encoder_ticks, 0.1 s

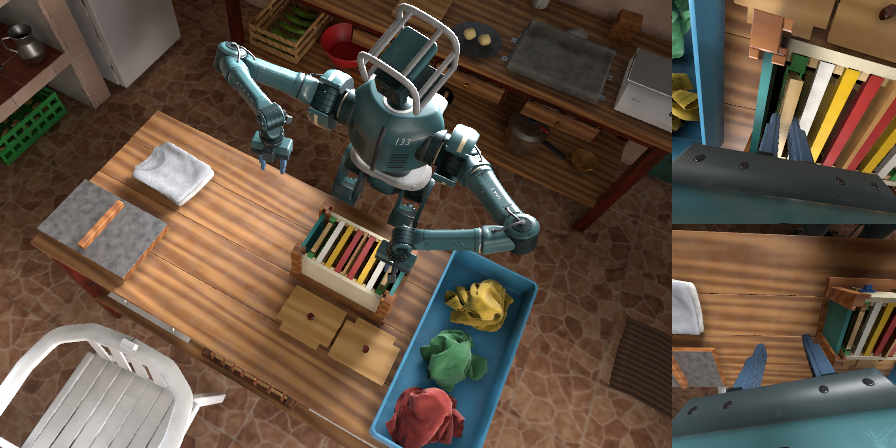R joints 136 71 -111 132 -67 94 -135, 316 -262 321, 8 2 -100, -25 97 0, 50. L joints 111 49 -117 122 -83 74 69, 376 189 179, -1 0 -100, 0 -100 0, 13. Torso joints 424. Base. Camera 1020 252 1548, -45 -18 -88, -47 88 6
3599,2854,786,3552,1285,3119,515,50,3316,2605,712,3437,1104,2886,2829,13,424,0,0,2048

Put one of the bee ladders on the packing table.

3599,2854,787,3552,1285,3119,516,50,3346,2612,737,3438,1144,2920,2820,0,424,0,0,2048
